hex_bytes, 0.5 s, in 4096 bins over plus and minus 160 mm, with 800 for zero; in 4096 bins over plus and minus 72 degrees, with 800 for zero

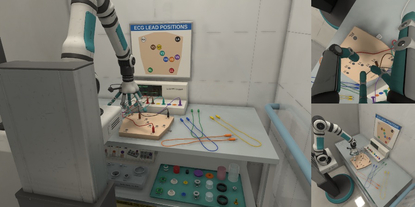R -149 428 1095, 1 100 0, 44 0 90, 40, tips 0 -29 132, 113 -37 129, 16 22 132, -17 23 133, -113 -37 129. Base. Camera 570, -1 35 94, 100 3 0

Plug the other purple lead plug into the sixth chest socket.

E868F18C87F87F3926BED800800800800800800800800800800800800800800800800800800
